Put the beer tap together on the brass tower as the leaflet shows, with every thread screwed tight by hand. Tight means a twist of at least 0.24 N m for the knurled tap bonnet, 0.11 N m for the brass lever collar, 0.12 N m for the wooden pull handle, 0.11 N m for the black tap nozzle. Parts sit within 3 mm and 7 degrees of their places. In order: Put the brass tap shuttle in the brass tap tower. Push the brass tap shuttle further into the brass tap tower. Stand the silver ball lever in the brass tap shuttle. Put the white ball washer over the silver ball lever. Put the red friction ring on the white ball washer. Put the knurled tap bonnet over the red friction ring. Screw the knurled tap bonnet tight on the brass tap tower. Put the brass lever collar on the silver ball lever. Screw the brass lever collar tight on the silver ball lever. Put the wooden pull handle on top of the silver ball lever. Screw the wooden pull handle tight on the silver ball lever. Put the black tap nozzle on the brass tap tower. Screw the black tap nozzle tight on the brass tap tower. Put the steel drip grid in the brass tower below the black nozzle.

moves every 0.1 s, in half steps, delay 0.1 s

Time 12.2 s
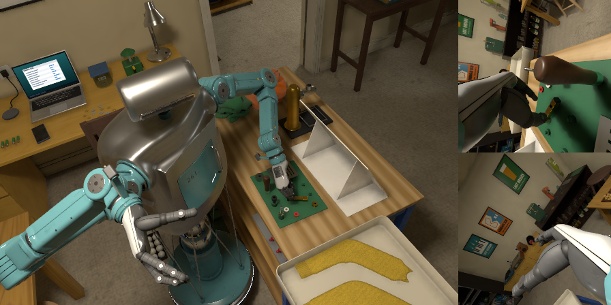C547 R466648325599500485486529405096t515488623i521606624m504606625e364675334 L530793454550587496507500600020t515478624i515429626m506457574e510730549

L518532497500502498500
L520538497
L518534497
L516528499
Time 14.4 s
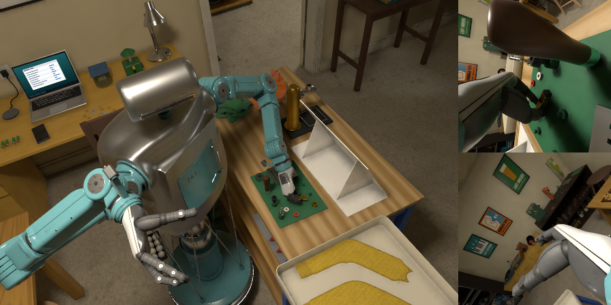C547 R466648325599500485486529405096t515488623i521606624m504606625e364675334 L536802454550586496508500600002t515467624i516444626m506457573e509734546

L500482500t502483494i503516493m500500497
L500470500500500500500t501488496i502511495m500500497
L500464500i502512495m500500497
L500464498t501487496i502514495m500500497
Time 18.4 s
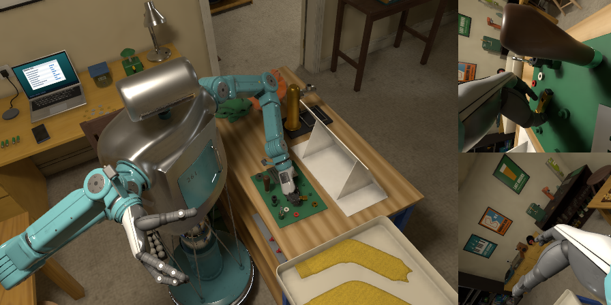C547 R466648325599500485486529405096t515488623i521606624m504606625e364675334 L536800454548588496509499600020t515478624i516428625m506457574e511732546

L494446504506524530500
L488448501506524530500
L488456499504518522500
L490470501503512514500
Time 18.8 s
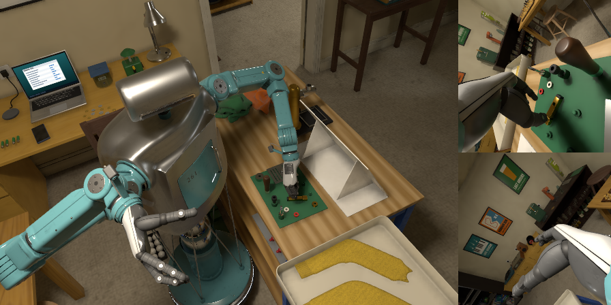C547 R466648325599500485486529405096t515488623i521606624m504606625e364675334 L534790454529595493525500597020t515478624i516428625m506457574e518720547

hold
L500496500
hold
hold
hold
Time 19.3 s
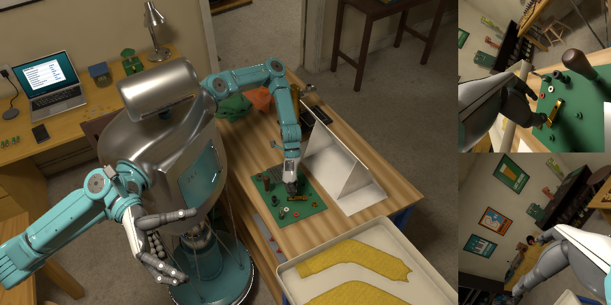C547 R466648325599500485486529405096t515488623i521606624m504606625e364675334 L533787454525597493529500596020t515478624i516428625m506457574e519717547

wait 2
Li500499501
Lt500507501i501492501m499499506
Lt500519502i501480502m498490531
Lt501526500i505475500m498463548
Lt501526498i507475498m500442542
Lt500518497m502447521
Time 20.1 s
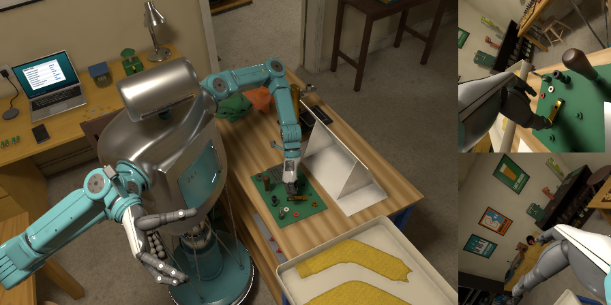C547 R466648325599500485486529405096t515488623i521606624m504606625e364675334 L533787454525597493528500596050t515494626i517410627m505448604e519717547

Li504492498
Lm501488500
hold
L500504500500496502500t500495501i500507501m500506500
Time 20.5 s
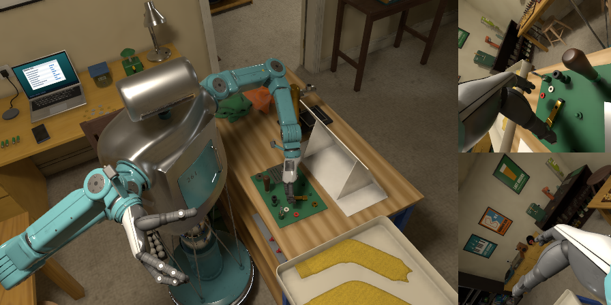C547 R466648325599500485486529405096t515488623i521606624m504606625e364675334 L533787454525597493528500596096t515511623i524395625m506396625e519717547

L504514500500486502500t500489501i500513501m500511500
L506520498500478500500t500485501i500514501m500511500
L508524499500474500500t500487500i500511500m500511500
L508522499500474502500t500489500i500510500m500511500
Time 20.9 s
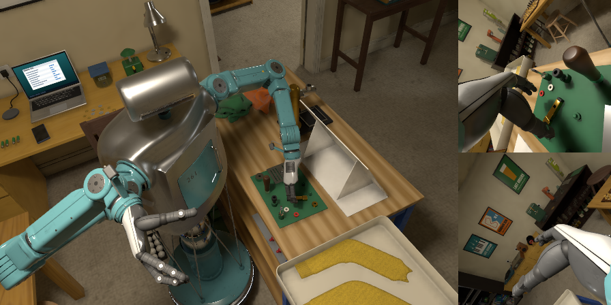C547 R466648325599500485486529405096t515488623i521606624m504606625e364675334 L533790454525597495520500598081t515502625i524407626m506404626e518719546

L508520501500476502500t500488500i500510500m500512500
L504516500500482500500t500487500i500510500m500512500
Lt500489500i500511500m500512500
L500502500500498500500t500491500i500505500m500511500
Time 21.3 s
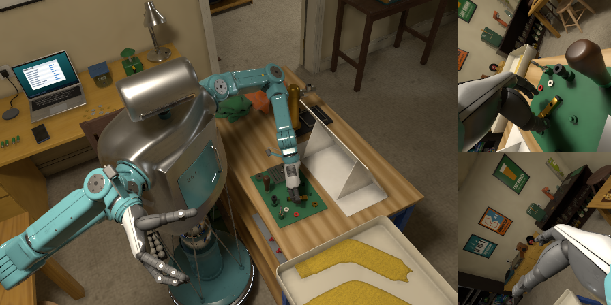C547 R466648325599500485486529405096t515488623i521606624m504606625e364675334 L535794454524597499503500600054t515487625i524419626m506418626e517723546

Lt500498500i500506500m500506500
Lt500498500m500504500
Li500503499m500502499
Lt500493499i500505499m500505499
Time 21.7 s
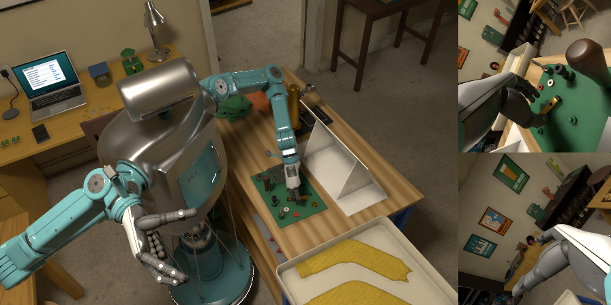C547 R466648325599500485486529405096t515488623i521606624m504606625e364675334 L535794454524597499502500600038t515480625i524427626m506428626e517723546

Lt500499500i500501500m500501500
Lt500495499i500503500m500502500
Lt500501500i500498500m500498500
hold
L500502500
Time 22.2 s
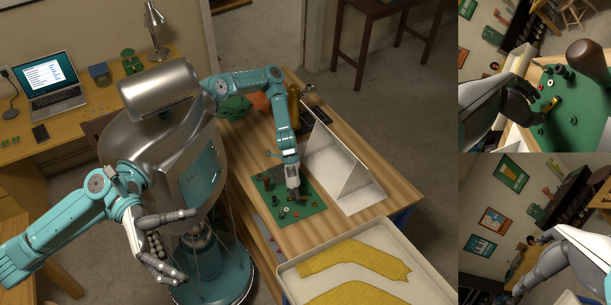C547 R466648325599500485486529405096t515488623i521606624m504606625e364675334 L535794454524597499502500600031t515476624i524430625m506430625e517723546

L502512500
L506524502502502500500
L506528502
L506526500
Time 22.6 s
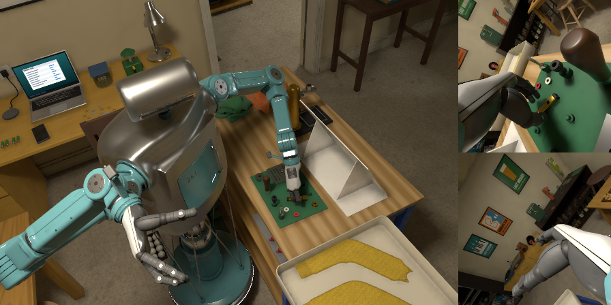C547 R466648325599500485486529405096t515488623i521606624m504606625e364675334 L535798454524597500503499600033t515477624i524428625m506429625e517724545

L504522498
L504518500
L502512500
hold
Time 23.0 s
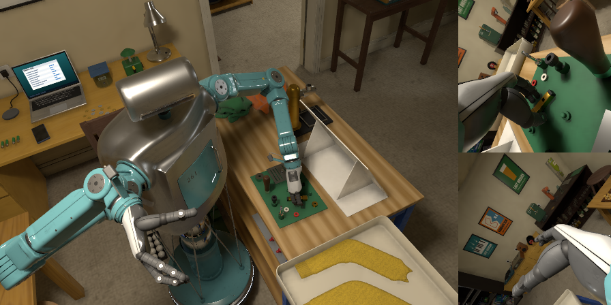C547 R466648325599500485486529405096t515488623i521606624m504606625e364675334 L536802454524597500503500600033t515477624i524429625m506429625e517726544

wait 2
Lt500496500i500503500m500504500
Lt500490500i500509500m500510500
Lt500489500i500510500m500511500
Lt500490500i500511500m500510500
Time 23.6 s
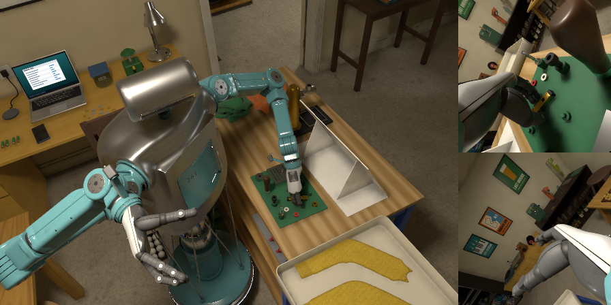C547 R466648325599500485486529405096t515488623i521606624m504606625e364675334 L536802454524597499503500600027t515474624i524431625m506433625e517727544

Lt500497500i500504500m500505500
Lt500503500i500504500m500501500
Lt500498499i500500499m500502499
Lt501490497i499503499m500505498
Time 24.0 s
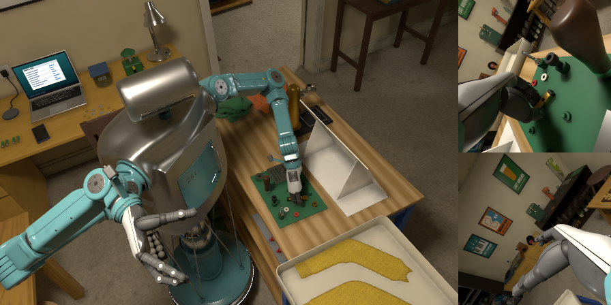C547 R466648325599500485486529405096t515488623i521606624m504606625e364675334 L536802454524597499503500600013t515468624i524440625m506440626e517727544

Lt502483495i499506498m500508497
Lt502483494i499507498m499508496
Li499508498m499509496
hold
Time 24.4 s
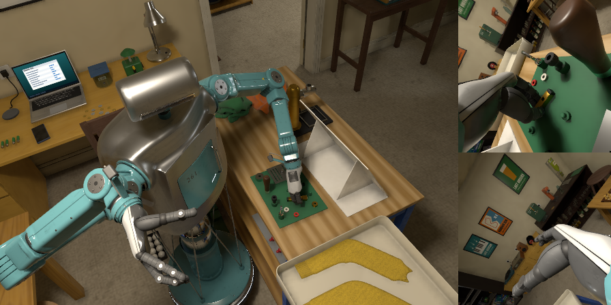C547 R466648325599500485486529405096t515488623i521606624m504606625e364675334 L536802454524597499503500600009t516465624i523440625m507441625e517727544

L500494502t501485495
L500486502i499508497
L502472500t500487496i499507498m500508497
L500462498t500490497i499505498m500506497
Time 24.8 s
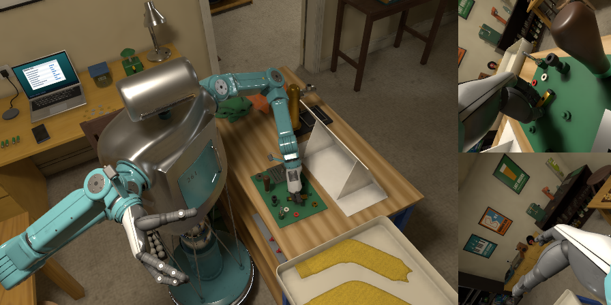C547 R466648325599500485486529405096t515488623i521606624m504606625e364675334 L536801454524597500503499600009t516465624i523441625m506442625e517726544

L500462498t500489496i499505498
L500472500t500486496i499506498m499507497
L500486500t501484495i499507498m499508497
L500494500m500508496
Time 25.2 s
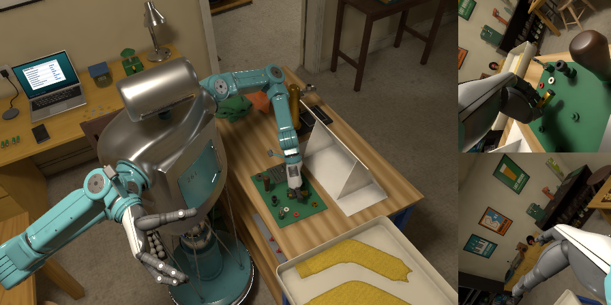C547 R466648325599500485486529405096t515488623i521606624m504606625e364675334 L536794454524597500503499600009t515466624i523441625m506442625e517723545

Li499508497
hold
hold
L502476502500498500500
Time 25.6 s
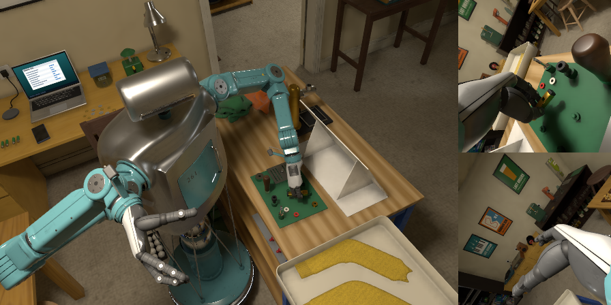C547 R466648325599500485486529405096t515488623i521606624m504606625e364675334 L536793454524597500503499600009t515465624i523441625m507442625e517723546

L506448506
L515424517500496502500
L524410528500492506500
L529402536500490506500
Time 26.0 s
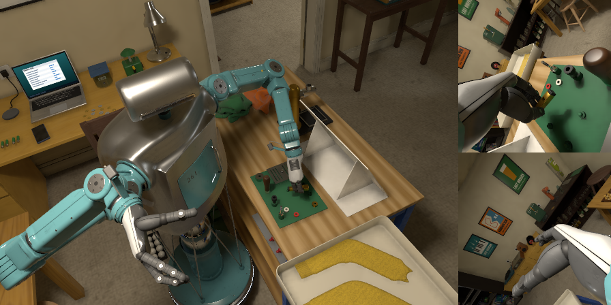C547 R466648325599500485486529405096t515488623i521606624m504606625e364675334 L538784456524597500501500600009t515465624i523441625m507442625e517717548

L531400540500490506500
L531400542499490508500
L531402546499490508500
L528406552502488506500
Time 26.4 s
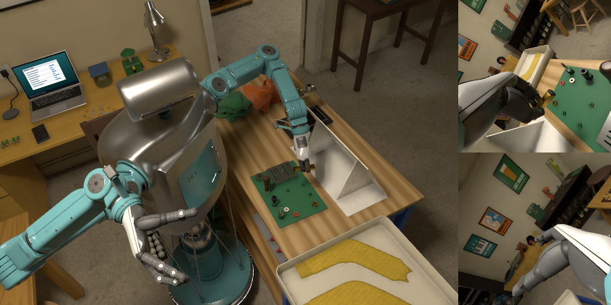C547 R466648325599500485486529405096t515488623i521606624m504606625e364675334 L544763464519598501494500600009t515465624i523441625m507442625e514704555

L526408558502486506500
L521410564500486506500
L519414570500486504500
L522426578502486502500
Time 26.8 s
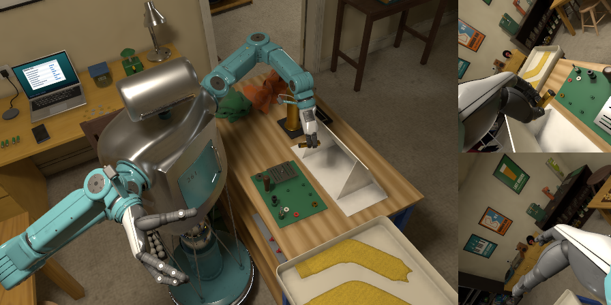C547 R466648325599500485486529405096t515488623i521606624m504606625e364675334 L549743477514599503485499599009t515465624i523441625m507442625e506694562

L528440584502486500500e450474526
L538458591500488498500
L545476598500488498500
L551492598502486496500
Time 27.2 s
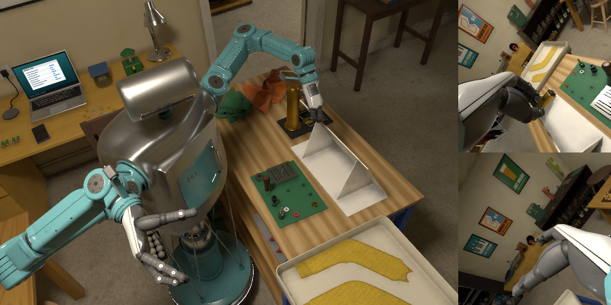C547 R466648325599500485486529405096t515488623i521606624m504606625e364675334 L555730494514599504475499597009t515466624i523441625m507442625e496687567

L553504596502486494500i499506498
L555512594500488494500
L557516594500488494500
L559518593500488494500
